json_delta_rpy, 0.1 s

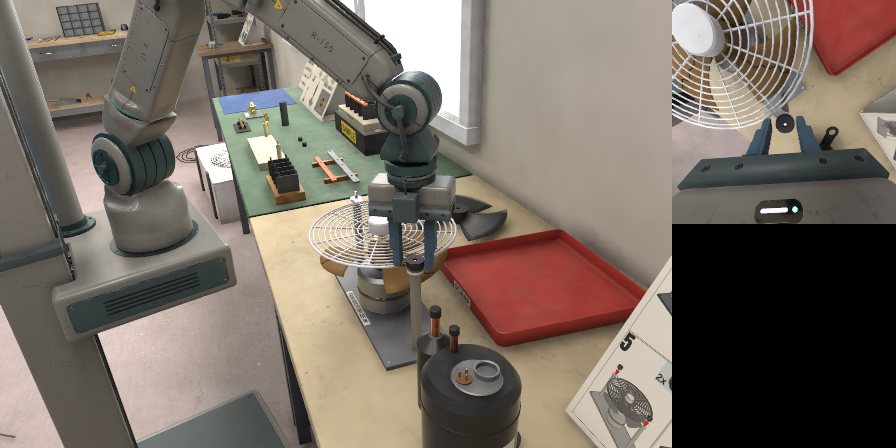R 351 -436 175, 0 0 -100, 66 -75 1, 35. Camera -35 -970 560, 40 80 -44, 87 -48 -8

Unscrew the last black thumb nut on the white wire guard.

{"arm": {"position": {"x": 0.5, "y": 0.7, "z": -0.3}, "rotation": {"roll": 0.0, "pitch": 0.0, "yaw": -12.8}}}
